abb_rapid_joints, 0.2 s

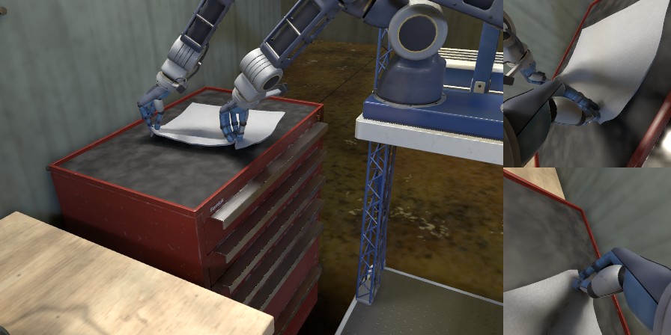R joints 76 59 -3 82 82 18 -98, 396 -758 46, 4 0 -100, 59 -81 2, 0, tips 14 30 104, 14 43 105, 5 38 53, -9 36 47. L joints -72 62 -2 76 -116 -23 89, 357 -510 48, 3 1 -100, 27 96 1, 0, tips 13 -33 105, 18 -45 106, 5 -44 106, -11 -38 103. Torso joints 730. Camera 1227 69 518, -75 -46 -47, -51 86 -4
T_ROB_R: MoveAbsJ [76.3,59.5,-2.8,82.3,82.0,17.8,-98.2], vmax, fine, tool0;
T_ROB_R: g_MoveTo 0.0;
T_ROB_R: Set_thumb [14.1,29.8,104.3];
T_ROB_R: Set_index [14.1,43.0,105.5];
T_ROB_R: Set_middle [5.3,37.8,52.8];
T_ROB_R: Set_ring [-8.7,36.1,47.0];
T_ROB_L: MoveAbsJ [-72.2,61.6,-2.5,75.6,-116.4,-22.8,89.3], vmax, fine, tool0;
T_ROB_L: g_MoveTo 0.0;
T_ROB_L: Set_thumb [13.1,-33.0,105.4];
T_ROB_L: Set_index [18.0,-45.2,106.4];
T_ROB_L: Set_middle [5.0,-43.7,105.9];
T_ROB_L: Set_ring [-10.6,-38.2,102.6];
Set_torso [729.7];

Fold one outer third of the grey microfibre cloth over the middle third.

T_ROB_R: MoveAbsJ [74.0,59.8,-2.8,81.2,82.2,16.6,-94.5], vmax, fine, tool0;
T_ROB_R: g_MoveTo 0.3;
T_ROB_R: Set_thumb [18.2,65.8,83.3];
T_ROB_R: Set_index [22.8,7.9,80.7];
T_ROB_R: Set_middle [5.3,37.3,52.9];
T_ROB_R: Set_ring [-8.7,35.4,47.5];
T_ROB_L: MoveAbsJ [-71.2,62.5,-4.7,73.0,-117.8,-25.4,89.6], vmax, fine, tool0;
T_ROB_L: Set_thumb [17.8,-72.3,81.2];
T_ROB_L: Set_index [15.3,-20.3,93.4];
T_ROB_L: Set_middle [4.0,-31.3,98.5];
T_ROB_L: Set_ring [-10.5,-39.0,102.5];
